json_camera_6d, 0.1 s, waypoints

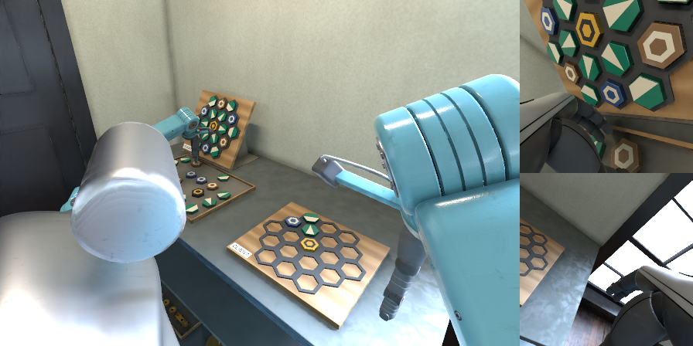R 183 128 317, -3 89 46, 83 -24 51, 96, tips 15 -12 123, 21 106 124, 4 106 125. L -279 -74 1201, -2 89 46, 20 45 -87, 49, tips 15 -15 124, 21 -79 125, 4 -79 125. Base. Camera 550, 3 -89 -46
{"right": {"position": [0.183, 0.128, 0.317], "rotation": [-0.561, -0.396, 0.727, 0.827, -0.239, 0.509], "gripper": 0.096, "thumb": [0.015, -0.012, 0.123], "index": [0.021, 0.106, 0.124], "middle": [0.004, 0.106, 0.125]}, "left": {"position": [-0.279, -0.074, 1.201], "rotation": [0.980, -0.073, 0.185, 0.198, 0.452, -0.870], "gripper": 0.049, "thumb": [0.015, -0.015, 0.124], "index": [0.021, -0.079, 0.125], "middle": [0.004, -0.079, 0.125]}, "base": [0.000, 0.000, 0.000]}

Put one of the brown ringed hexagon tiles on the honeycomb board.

{"right": {"position": [0.183, 0.128, 0.317], "rotation": [-0.562, -0.396, 0.727, 0.827, -0.239, 0.509], "gripper": 0.096, "thumb": [0.015, -0.012, 0.123], "index": [0.021, 0.106, 0.124], "middle": [0.004, 0.106, 0.125]}, "left": {"position": [-0.280, -0.063, 1.209], "rotation": [0.982, -0.068, 0.179, 0.190, 0.453, -0.871], "gripper": 0.049, "thumb": [0.015, -0.015, 0.124], "index": [0.021, -0.079, 0.125], "middle": [0.004, -0.078, 0.125]}, "base": [0.000, 0.000, 0.000]}
